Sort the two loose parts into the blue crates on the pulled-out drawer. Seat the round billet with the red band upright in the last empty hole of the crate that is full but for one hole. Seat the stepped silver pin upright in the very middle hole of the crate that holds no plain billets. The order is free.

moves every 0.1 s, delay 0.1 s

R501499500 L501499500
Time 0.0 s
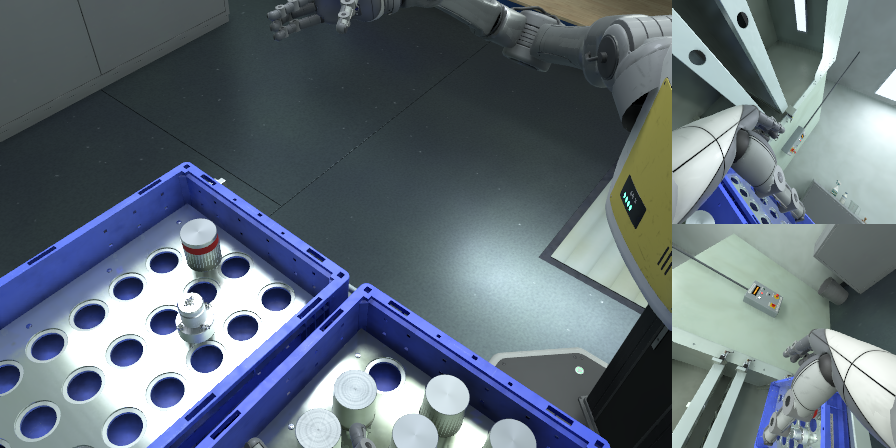C547 R489624470453497412413522545104t509490633i525612635m507613635r489613631e602668530 L494642308458497591582542539104t509510633i525388635m507387635r489387631e612643233

R499501496502500500500t501504501i500497501m500496500r500496500
R497504489505500499500t501507501i500493501m500493500r500493500
R493508480509501498500t502510500i500490500m500490500r500490500
R488512471512502497500t502510500i500490499m500489500r500490500
R485515464515502496500t502509500i500491499m500489500r500489500
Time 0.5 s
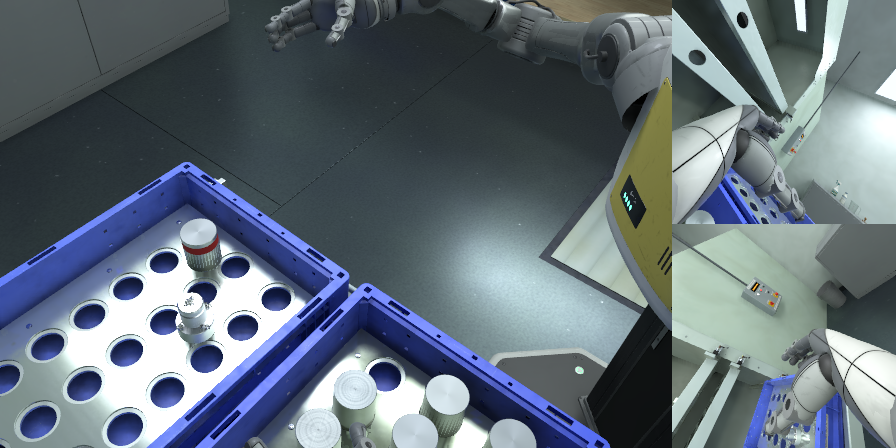C547 R485628461452509413415519548084t510501634i525601635m506602635r489602631e596662531 L494642309458498591582542539104t509510633i525388635m507387635r489387631e612643233

R484517461517502495500t501504500i500496500m500495500r500495500e458482498
R484517460518502495500t501504500i500495500m500495500r500495500e452485492
R484517460518502495500t501504500i500496500m500496500r500497500e448487487
R484516460518502495500t500509500i500494500m500497500r500497500e446488482
R484517460518502495500t500501500i500499500e444492474
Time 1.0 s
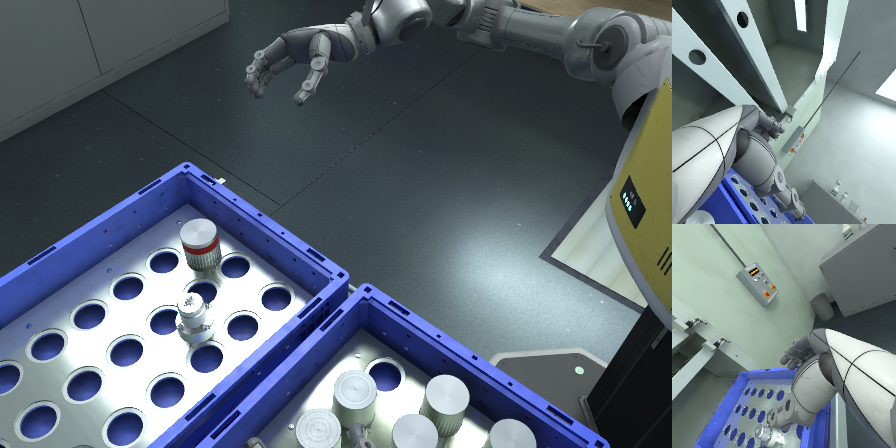C547 R475640440452540422418510556067t512510634i525592635m506593635r489594631e570655526 L494642309458498591582542539104t509510633i525388635m507387635r489387631e612643233

R483517459518502495500t500504500i500497500m500498500
R483518458518502495500t500498500i500501500m500499500
R483517458518502495500
R484517459518502495500m500501500
R484518459518501496500
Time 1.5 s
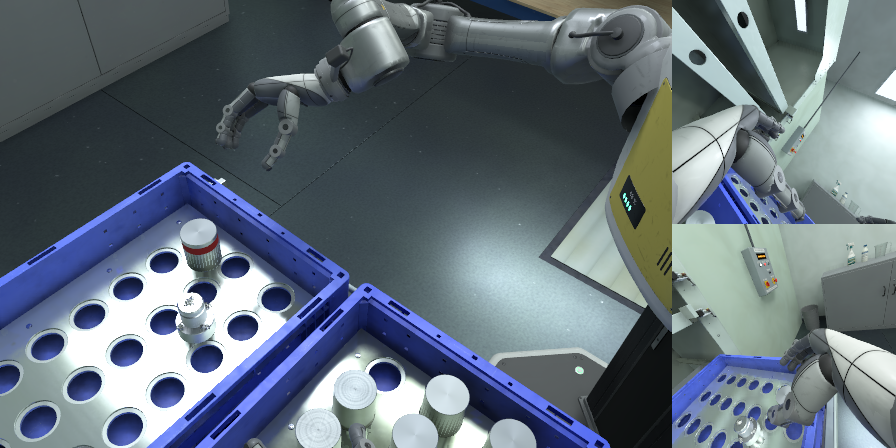C547 R465651418454567442420498560066t512510634i525592635m506592635r489594631e541652506 L494642308458498591582542539104t509510633i525388635m507387635r489387631e612643233

R484519459518501496500t500499500e460497450
R484520459517502495500e463493448
R484523460517502495500e465478451
R485525462517502496500e467464453
R485526464517502496500e471462452
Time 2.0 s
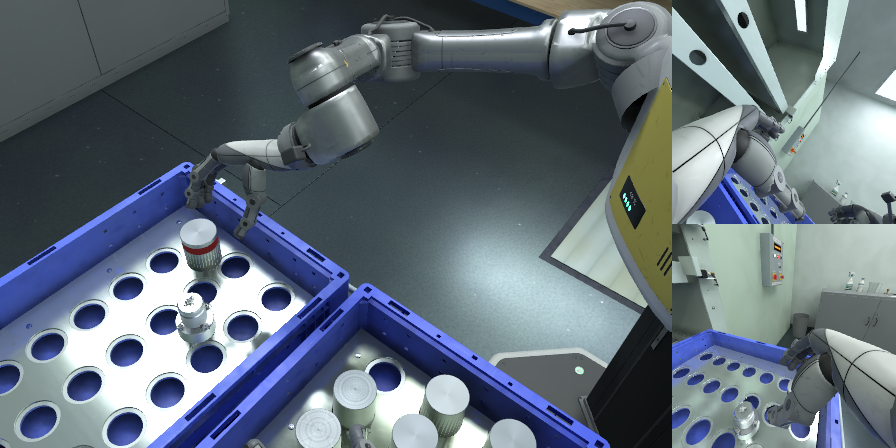C547 R456665397459586468421484560067t512509634i525592635m506593635r489594631e521642480 L494642308458497591582542539104t509510633i525388635m507387635r489387631e612643233

R487525469515501496500e477466452
R489523474512501496500e484474458
R492519481507501498500e490482468
R495514487e494487478
R498510493e497492488
